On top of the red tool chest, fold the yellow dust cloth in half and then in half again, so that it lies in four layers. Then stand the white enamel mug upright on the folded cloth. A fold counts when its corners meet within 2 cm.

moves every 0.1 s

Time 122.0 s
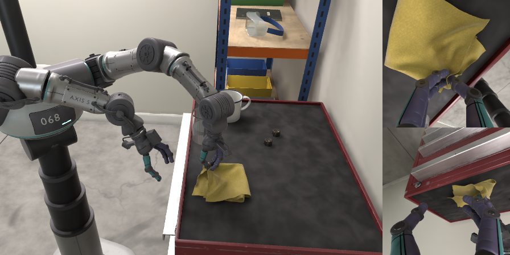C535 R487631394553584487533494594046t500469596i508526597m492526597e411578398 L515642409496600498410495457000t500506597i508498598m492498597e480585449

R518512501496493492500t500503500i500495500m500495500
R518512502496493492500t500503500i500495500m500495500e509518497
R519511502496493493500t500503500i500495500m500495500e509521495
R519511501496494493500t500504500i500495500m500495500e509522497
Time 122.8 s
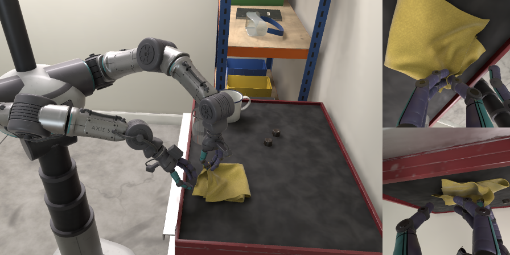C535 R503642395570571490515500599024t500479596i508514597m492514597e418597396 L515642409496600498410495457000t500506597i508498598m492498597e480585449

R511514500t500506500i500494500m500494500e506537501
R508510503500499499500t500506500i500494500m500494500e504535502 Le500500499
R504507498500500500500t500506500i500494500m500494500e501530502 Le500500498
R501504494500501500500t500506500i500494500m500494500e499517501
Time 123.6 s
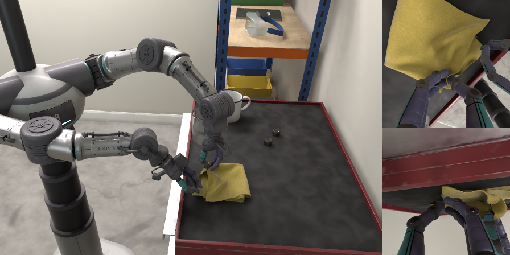C535 R506646394570571490514500599000t500493596i508502597m492502597e420613397 L515642409496600498410495457000t500506597i508498598m492498597e480585449

Rt500505500
R500501501t500503498i500498499m500498499
R500503502t500513492i500489494m500489494
R500504502t500522484i500481488m500481488
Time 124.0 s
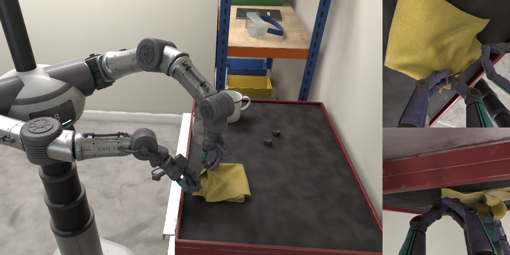C535 R506647394570571490514500599000t500498594i508499595m492499595e420614396 L515642409496600498410495457000t500506597i508498598m492498597e480585449

R499503501t500523481i500480486m500480486
Rt500513491i500489493m500489493
R500500500t500499501i500501501m500501501
Rt500490507i500509506m500509506
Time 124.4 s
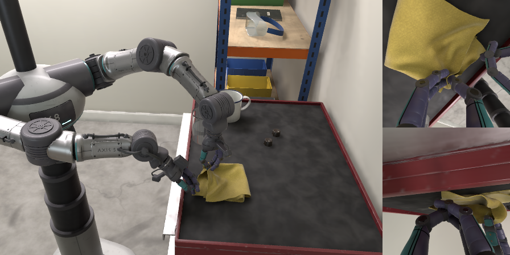C535 R506648394570571490514500599000t500508589i508492591m492492591e420614396 L515642409496600498410495457000t500506597i508498598m492498597e480585449

Rt500489507i500510505m500510505
Rt500490507i500509504m500509504
hold
Ri500507503m500507503
Rt500492505
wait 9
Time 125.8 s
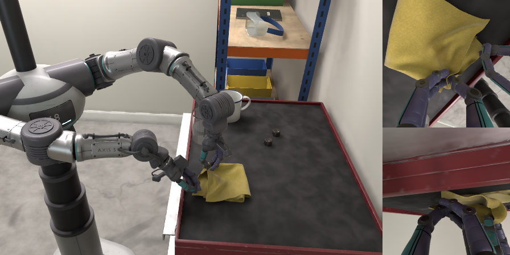C535 R506648394570571490514500599000t500506592i508497594m492497594e420614396 L515642409496600498410495457000t500506597i508498598m492498597e480585449

hold
Rt500491504
hold
hold
hold
hold
hold
hold
Ri500506503m500506503
hold
hold
hold
hold
hold
Rt500491504
hold
hold
hold
hold
hold
hold
hold
hold
Rm500506503
Rt500491504i500506503
hold
hold
hold
hold
hold
Rt500492503
hold
hold
hold
hold
Rt500493503
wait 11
Rt500492503i500507504m500507504
hold
Rt500493503
Rt500492503i500510504m500510504
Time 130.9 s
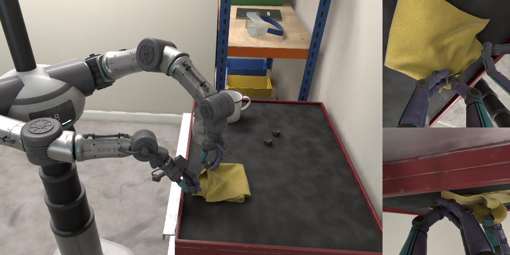C535 R506648394570571490514500599000t500503591i508495595m492495595e420614396 L515642409496600498410495457000t500506597i508498598m492498597e480585449

R500500499499499500500t500488503i500514504m500514504
R500499499499498499500t500484503i500518504m500518504
R500499499500497499500t500483503i500519504m500519504
R500499498500497499500i500518505m500518505
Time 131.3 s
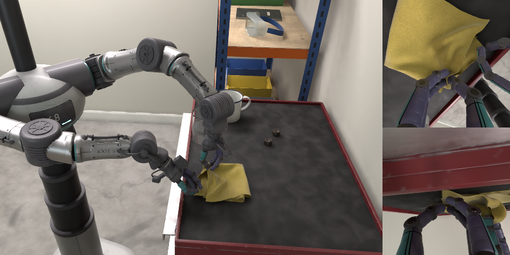C535 R506648394571570492511500599007t500490593i508508598m492508598e420614396 L515642409496600498410495457000t500506597i508498598m492498597e480585449

R500499498500497499500t500493501i500508501m500508501
R500499498500496499500t500498501
R500499498500496499500t500500501i500500499m500500499
Rt500500501
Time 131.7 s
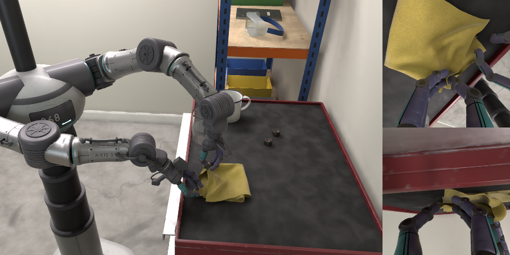C535 R506648393572569496506500600015t500486594i508512598m492512598e419615395 L515642409496600498410495457000t500506597i508498598m492498597e480585449

R499501499500498499500t500501501
R499503499t500501501
R500505500
R500505500
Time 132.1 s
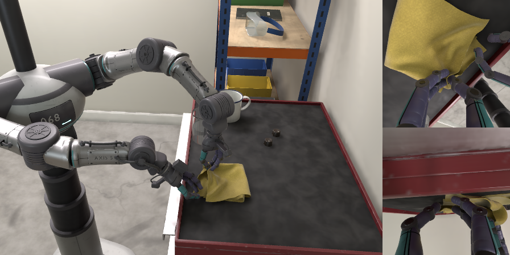C535 R506649393573568497505500600014t500487595i508512597m492512597e419615394 L515642409496600498410495457000t500506597i508498598m492498597e480585449

R500503501
R500502500i500499500m500499500
Rt500501501
hold
Rm500500499
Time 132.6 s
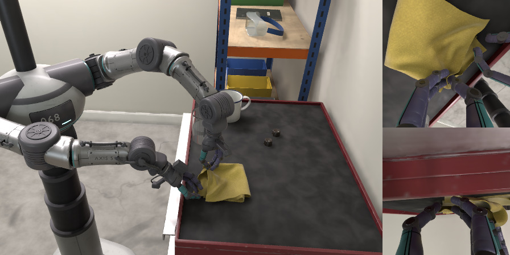C535 R506649393573568497504500600012t500488596i508511597m492511597e419616395 L515642409496600498410495457000t500506597i508498598m492498597e480585449

Ri500500499
L500500502500501500500
L499500505500503499500
Ri500499500 L498501508500506499500e503495510
Ri500499501 L497502510501508499500
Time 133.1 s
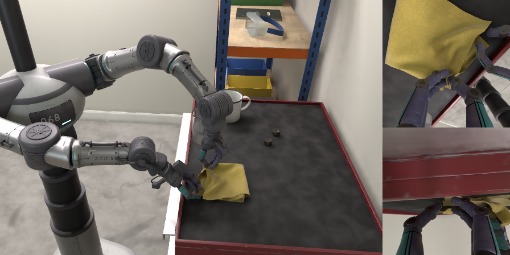C535 R506649393573568497504500600012t500488596i508512596m492511597e419616395 L514642411497600498408496461000t500506597i508498598m492498597e481584452

R499501500 L497502511501509499500
L497501512501509498500
L497501512500509498500
L497502511500509499500
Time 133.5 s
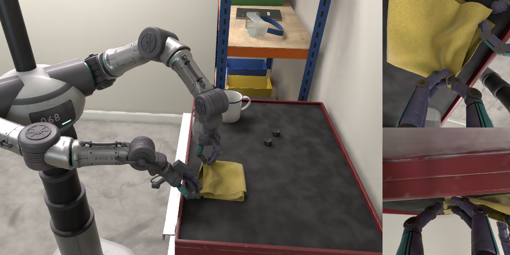C535 R506649393573568497504500600012t500488596i508511596m492512597e419616394 L513643416499600500403499474000t500506597i508498597m492498597e481580456

Ri500500501 L498502509501507499500
L498501507501505499500
L498500504500503500500
hold
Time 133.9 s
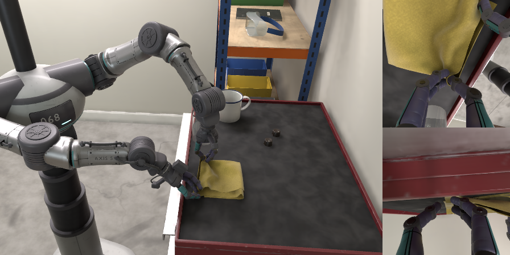C535 R506649393573568497504500600012t500488596i508511597m492512597e419616394 L512644419500600500402500482000t500506597i508499597m492498597e481579459

L500500500
hold
hold
R500502499499500499500
R501502499499500498500 L501500500
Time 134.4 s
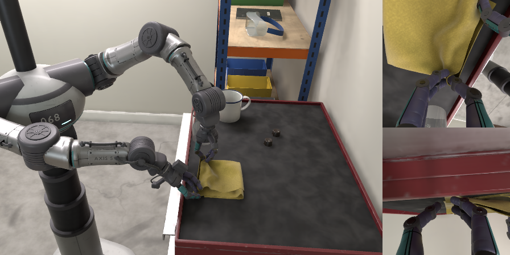C535 R506649393574568497504500600012t500488596i508511597m492512597e419616394 L512644419500600500402500482000t500506597i508499597m492498597e481579459

R503502499500500497500 L501500499
R504502499500500496500 L502500498
R504502499499500495500i500501501 L502500498
R503501498499501495500 L502499498
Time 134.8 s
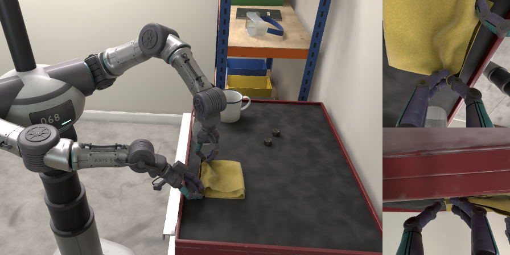C535 R507649393578563497504500600011t500488596i508510597m492512597e419617394 L513644418499600500402500482000t500506597i508499597m492498597e481579458

R503501498500501496500i500502501 L502499498
R503502499500500497500i500502501 L502500498
hold
L501500499
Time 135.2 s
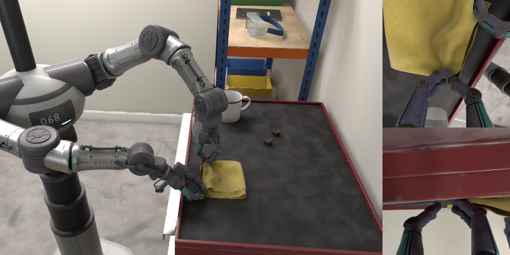C535 R508649392580559497504500600012t500488596i508510597m492512597e419618394 L513644417500600500402500482000t500506597i508499597m492498597e481580458

Ri500503501
hold
R500501500
hold
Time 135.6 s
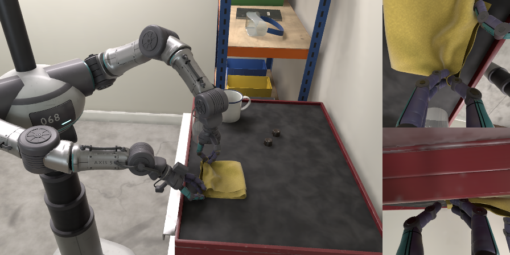C535 R508649392580559496504500600012t500488596i508510596m492512597e419618394 L514644417499600500402500482000t500506597i508499597m492498597e481580457

hold
Ri500504501 L498501501500503499500
L497503502500506499500
Ri500504502 L496505504500509500500
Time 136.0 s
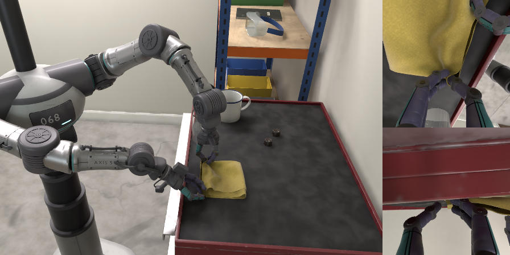C535 R508649392580559496505500600012t500488596i508511596m492512597e419618394 L513645418500600500401500488000t500506597i508499597m492498597e481580458

L495507504500510501500
Ri500504502 L495508504500507500500
L496508503500504500500
L497506502
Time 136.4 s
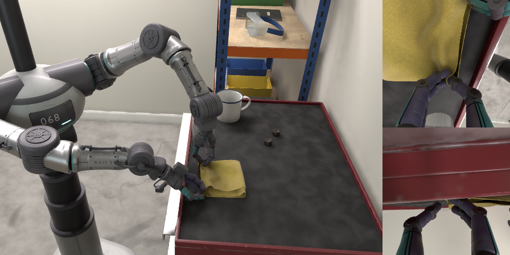C535 R508649392580559496504500600012t500488596i508510597m492512597e419618394 L511648419500600500400500498000t500506597i508499597m492497597e482580459

Ri500505502 L498504501
L499502501
hold
hold
R499500500
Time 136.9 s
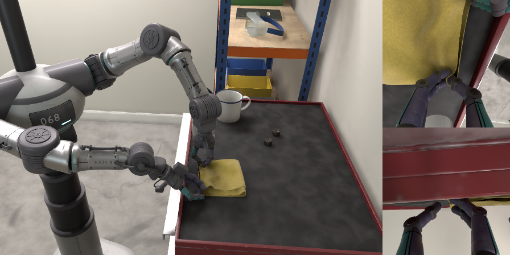C535 R508649392580559496504500600012t500488596i508511597m492512597e419618394 L510649419500600500400500497000t500506597i508499597m492497597e482580459

R498498500500500502500i500505501e498502498
R496495500500500503500
R494493500500500504500
R492491499500501506500i500498499
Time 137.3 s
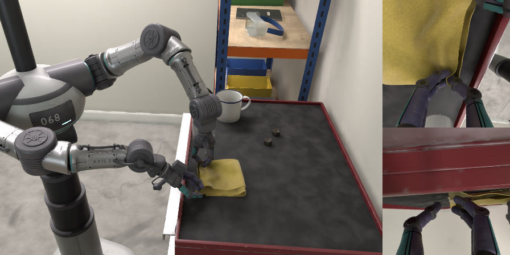C535 R507648392578563496504500600014t500488596i508515598m492512597e418617391 L511649419500600500400500497000t500506597i508499597m492497597e482580459

R491490499500501507500i500496499
R492492499500500506500
R494494499500500504500
R496496500
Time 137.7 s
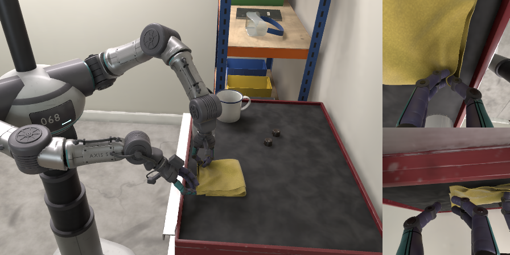C535 R503644392572569496505500600012t500488596i508512597m492512597e417614389 L511649419500600500400500498000t500506597i508499597m492497597e482580459

hold
hold
hold
R502502499
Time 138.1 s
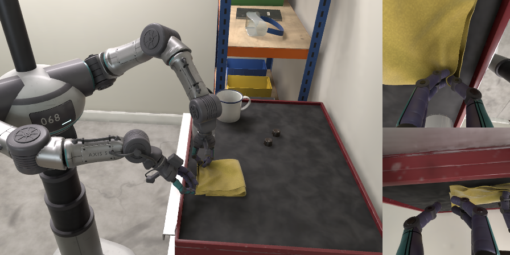C535 R503644392572569496505501600012t500488596i508512597m492512597e417613388 L511649419500600500400500498000t500506597i508499597m492497597e482580459

R504505499 L500501500
R506508499500500499500 L500502500
R506509499 L500502500
R504508499500500499500
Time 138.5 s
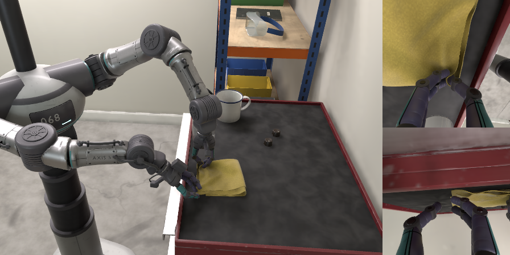C535 R505648391573569496505500600012t500488596i508512597m492512597e419615393 L511649419500600500400500497000t500505597i508499597m492497597e482580459

R501507500
R500505500
R500503500
hold
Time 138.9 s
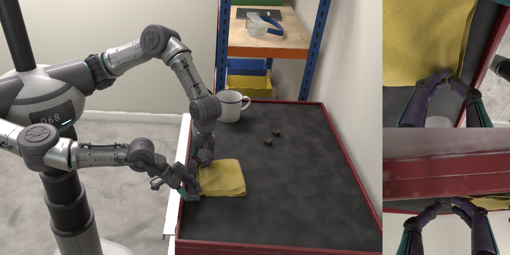C535 R506649391573568496505500600012t500488596i508511597m492512597e419616394 L511649419500600500400500498000t500505597i508499597m492497597e482580459

hold
hold
R501501499500501499500
R502501499500501498500
R503501500500500496500
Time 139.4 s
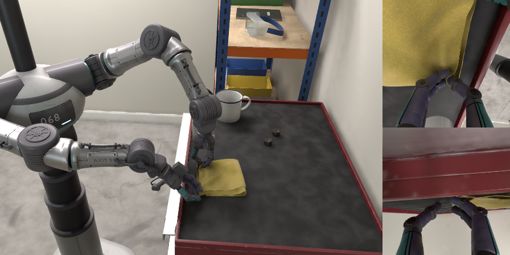C535 R506649391575566496506500600012t500488596i508511596m492512597e419616394 L511649419500600500400500498000t500505597i508499597m492497597e482580459

R503501500499499495500
R503501499499500495500
R504501500500500494500i500502501
R505501500500500494500
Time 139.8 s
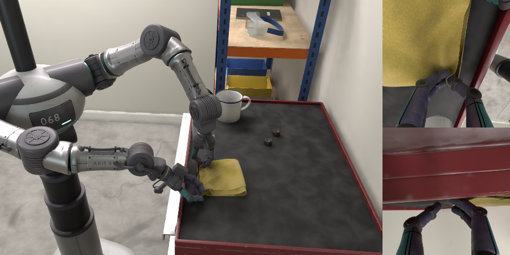C535 R508649391580560496505500600012t500488596i508510596m492512597e418618393 L511649419500600500400500498000t500505597i508499597m492497597e482580459

R504501500500500495500
R503501500499500496500
R502501500499500497500i500502501
R501501500500500498500i500502501
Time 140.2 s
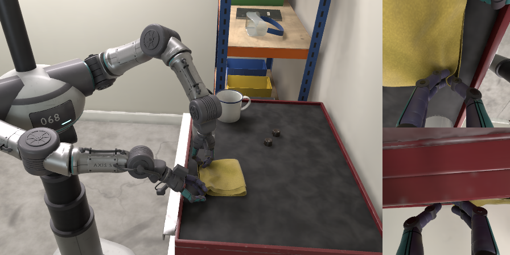C535 R509649391583555495505500600012t500488596i508511596m492512597e418619394 L511649419500600500400500497000t500505597i508499597m492497597e482580459

R501501500
Ri500503501
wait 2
L500499500
L500498500
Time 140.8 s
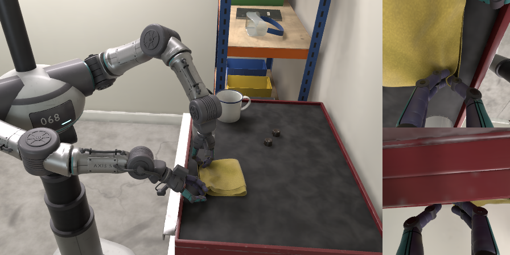C535 R509649391583555495505500600012t500488596i508511596m492512597e418619394 L511649419500600500400500497000t500505597i508499597m492497597e482580459

L501497500t500495497i500502498m500503498
Ri500503502 L501496500t500503498i500493499m500494499
L501496500t500509499i500488500m500489500
L501498500t500510500i500487500m500488500
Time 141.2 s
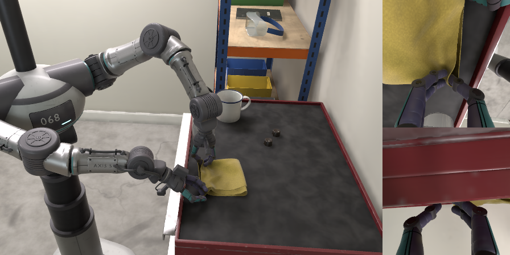C535 R509649391583555495505500600012t500488596i508511597m492512597e418619394 L511648419500600500400500498003t500508596i508494596m492493596e482580459

L502499500t500507500i500491500m500492500
Lt500503500i500496500
L501499500m500499500
L501498500
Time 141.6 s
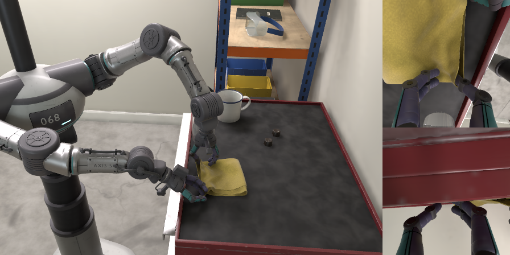C535 R509649391583555495505500600012t500488596i508511597m492512597e418619394 L511648419500600500400500498018t500515596i508486597m492486596e482580459

L501492499
Ri500504501 L501487499
L502484498500498500500
L503485496499494499500
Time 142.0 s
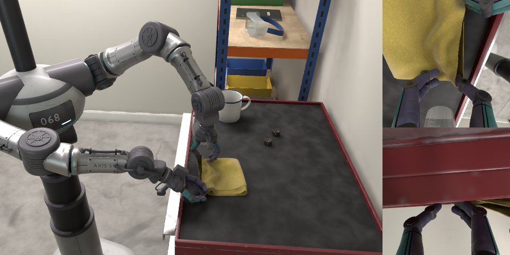C535 R509649391583555495505500600012t500488596i508511597m492512597e418619394 L512643419500600500400500496018t500515596i508486597m492486597e481578460

L504491494499489498500
L505497493499486497500
L505500491498484497500
Ri500504501 L505501491498482497500e500504493
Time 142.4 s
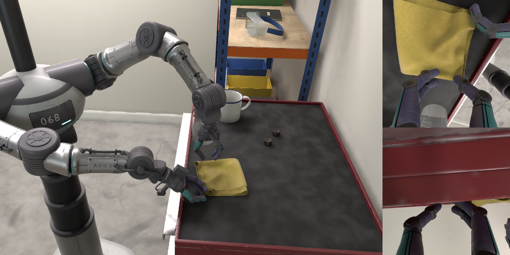C535 R509649391583555495505500600012t500488596i508511597m492512597e418619394 L514641416504600498403503477018t500515596i508486597m492486597e480578457

L506502491498482497500
L506502491498482497500
L506502491498482497500
L506502491498482497500
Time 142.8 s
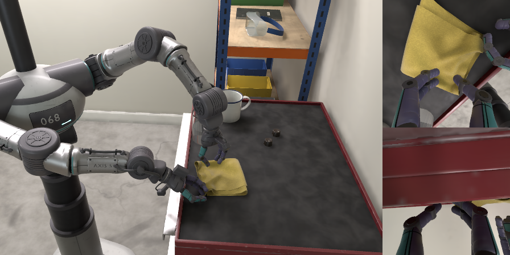C535 R509649391583555495505500600012t500488596i508511597m492512597e418619394 L517641412509600497413506451018t500515596i508486597m492486597e479580453

L506501491497482497500
L506501491498483497500
L506502491498483497500
L506502490498482497500
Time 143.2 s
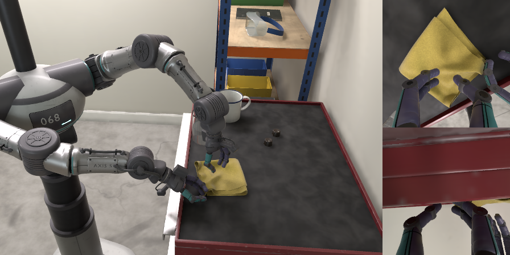C535 R509649391583555495505500600012t500488596i508511597m492512597e418619394 L519642408514599497429508430018t500515596i508486597m492486597e478582448

L506501490498482497500
L505502491498482497500
L505502491498482496500
Ri500503501 L506501491498482496500
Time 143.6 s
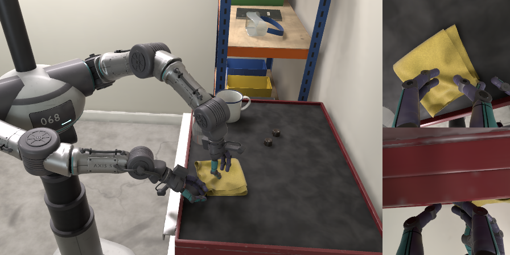C535 R509649391583555495505500600012t500488596i508511597m492512597e418619394 L522643404519598499451508413018t500515596i508486597m492486597e476586443

L506502491498483497500
L506502491498483497500
L506504492498484497500
L506507493498487497500
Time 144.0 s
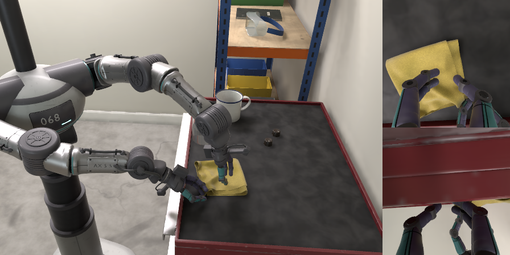C535 R509649391583555495505500600012t500488596i508511597m492512597e418619394 L525644400524597501475507403018t500515596i508486597m492486597e476593438

L506510496499493496500
L506512498500497495500
L507510499501499495500
L508505500501500494500
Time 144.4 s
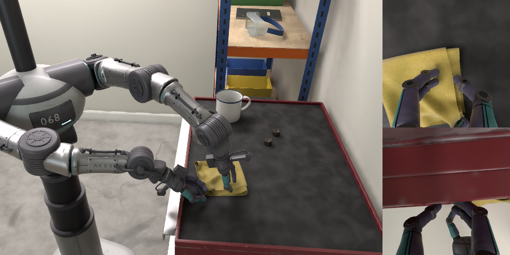C535 R509649391583555495505500600012t500488596i508511597m492512597e418619394 L527649399530595503483508402018t500515596i508486597m492486597e476598436

L508502500500501493500
L508501500500501493500
L507500501501501494500
L507500501501501495500
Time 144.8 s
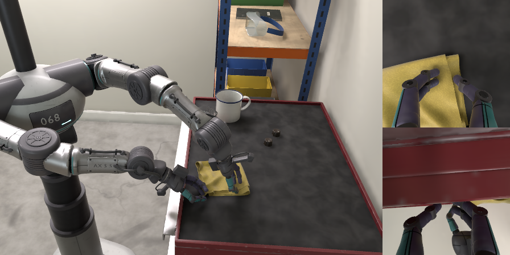C535 R509649391583555495505500600012t500488596i508511597m492512597e418619394 L531649399539592503483511402018t500515596i508486597m492486597e475599435

L507500500500501495500
L506500500500500495500
L504500500500500496500
L503500500
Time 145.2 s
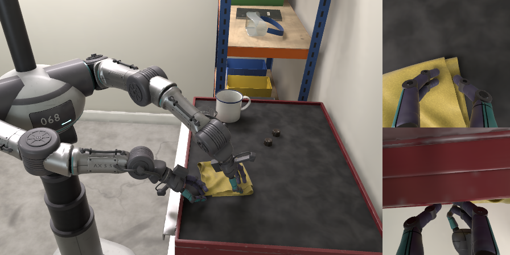C535 R509649391583555495505500600012t500488596i508511597m492512597e418619394 L534649399545589503483512402018t500515596i508486597m492486597e475599435

L502500500500500499500
hold
hold
hold
R499498501500500501500t500496500i500507501m500503500
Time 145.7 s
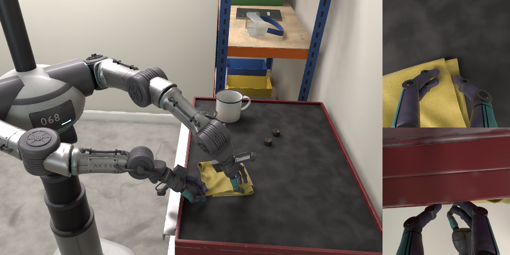C535 R509649391583555495505500600012t500488596i508511597m492512597e418619394 L534649399546589503483512402018t500515596i508486597m492486597e475600435

R499495501500500502500i500508501m500504500
R498492501500500503500
R497490501501500503500t500499500i500500499
R498491502502499502500t500496500i500501499m500504500 L499501500
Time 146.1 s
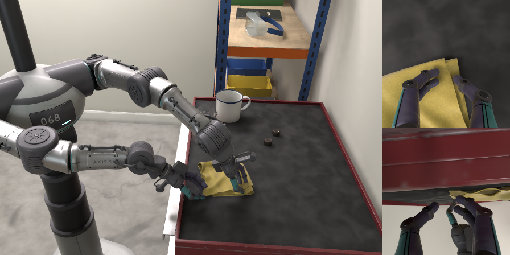C535 R509647391581558496505500600021t500484596i508518597m492515597e418617393 L534649399546589503483512402018t500515596i508486597m492486597e475600435

R498495503502498501500t500493500i500504499m500507500
R499498504503498500500t500490500i500508500m500509500
R499499504504498500500t500489500i500510500m500511500 L499501499500501500500
R499500504504498500500t500489500i500511500m500512500 L497501498500503502500
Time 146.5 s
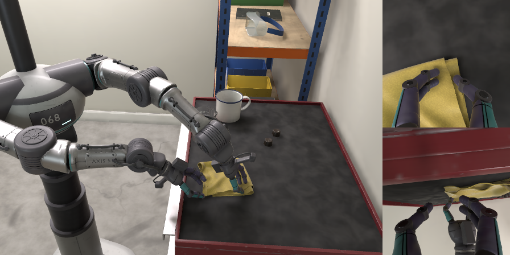C535 R508645393581559501503495600038t500475596i508524597m492524597e418616392 L534650398546589503483512402018t500515596i508486597m492485597e475599435

R498500504503498500500t500489500i500511500m500511500 L495501496500505503500
R499500505503498501500m500508500 L495501494500507503500
R499500505504498501500 L494500494500507504500
R499500504504497500500 L494501494500507504500
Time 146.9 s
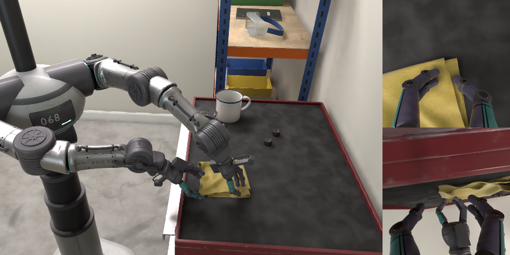C535 R508645395580559506500490599059t500464596i508534597m492535597e418617391 L532650396542591499473511404018t500515596i508486597m492485597e475599435

R499500504504497500500 L494501494500507503500
R499500504504498500500 L494501495500506502500m500502500
R499499505504498500500 L496501497500505502500m500502501
R499499504504498500500 Lt500501501
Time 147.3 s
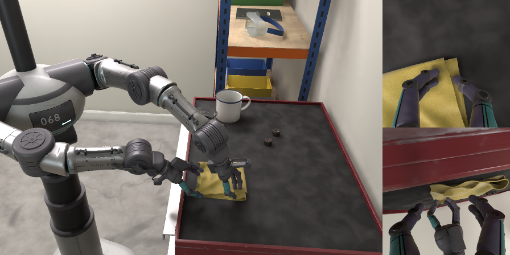C535 R507645397580559513496484599060t500464596i508535597m492535597e417618391 L529650394539592495464510407018t500514596i508486597m492485597e475599435

R499500504503498500500
R499500503503498500500 Lt500502501m500502500
R499500502
Lt500502500
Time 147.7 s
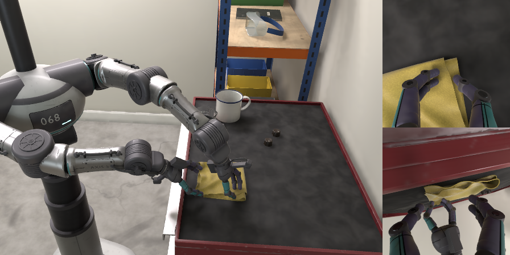C535 R507645398580558517493480598060t500464596i508535597m492535597e417618391 L529650394538592495464510407018t500515596i508486597m492485597e475599435

hold
hold
hold
R501502500501500499500
R502504501
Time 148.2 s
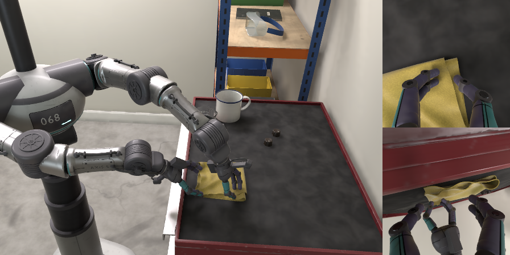C535 R507646398580558518493479598060t500464596i508535597m492535597e417619391 L529650394538592495464510407018t500515596i508486597m492486597e475599435

R503505501500500498500 Lm500502499
R504506501 Lt500501500
R503505502500500498500
R501503503 Lm500501500
